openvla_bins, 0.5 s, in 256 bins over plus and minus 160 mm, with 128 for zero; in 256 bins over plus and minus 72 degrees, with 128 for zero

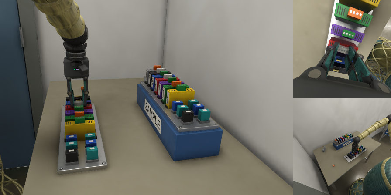R -244 5 885, -5 93 36, -96 5 -27, 29. Base. Camera 435, 5 -93 -37

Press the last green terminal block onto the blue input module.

128 127 126 128 128 128 95 128 128 128
